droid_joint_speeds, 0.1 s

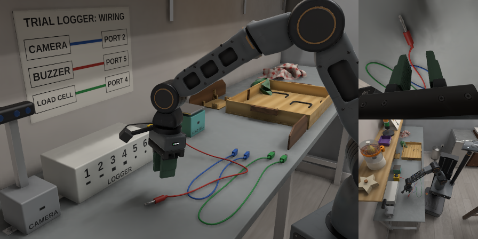R joints 53 24 102 5 51 -48, 353 -362 78, 10 -1 -100, -13 -99 0, 28. Torso joints 455. Base. Camera 753 266 481, -54 -77 -34, -81 58 0

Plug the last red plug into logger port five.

[-0.11, 0.12, 0.10, -0.02, -0.21, -0.03, 0.70, 0.000, 0.000, 0.000, 0.00]
